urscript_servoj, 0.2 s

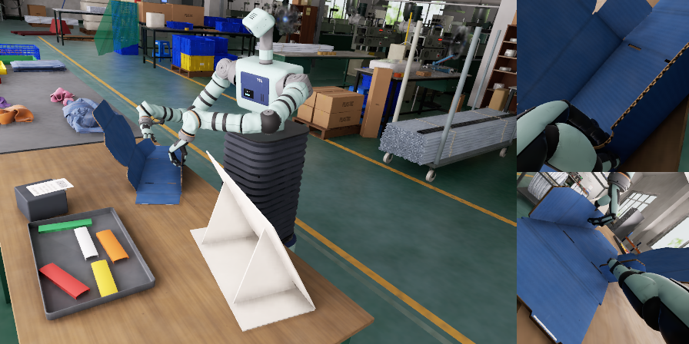R joints 25 26 5 88 94 -87 -29, 529 -241 805, 16 24 -96, 53 80 29, 24, tips 47 87 62, 22 119 83, 4 129 85. L joints 73 35 -66 80 86 -78 44, 557 59 841, -20 16 -97, -77 58 26, 0, tips 13 -30 104, 17 -39 103, 3 -40 104. Torso joints 230. Base. Camera 1388 1231 1462, -68 -61 -40, -70 71 10
servoj([0.4325, 0.4562, 0.0858, 1.5349, 1.6372, -1.5193, -0.5138]) # right
rq_move(179) # right
set_thumb([0.047, 0.087, 0.062]) # right
set_index([0.022, 0.119, 0.083]) # right
set_middle([0.004, 0.129, 0.085]) # right
servoj([1.2743, 0.6176, -1.1436, 1.4012, 1.5060, -1.3552, 0.7746]) # left
rq_move(255) # left
set_thumb([0.013, -0.030, 0.104]) # left
set_index([0.017, -0.039, 0.103]) # left
set_middle([0.003, -0.040, 0.104]) # left
set_torso([0.230])
set_base([0.000, 0.000, 0.0000])

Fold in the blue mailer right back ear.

servoj([0.4042, 0.4417, 0.0638, 1.6268, 1.5539, -1.4879, -0.4124]) # right
rq_move(177) # right
set_thumb([0.047, 0.088, 0.063]) # right
set_index([0.024, 0.121, 0.081]) # right
set_middle([0.004, 0.128, 0.086]) # right
servoj([1.2642, 0.6126, -1.1482, 1.3901, 1.4991, -1.3470, 0.7668]) # left
set_thumb([0.018, -0.065, 0.082]) # left
set_index([0.015, -0.020, 0.090]) # left
set_middle([0.005, -0.030, 0.098]) # left
set_base([0.000, 0.000, -0.0001])
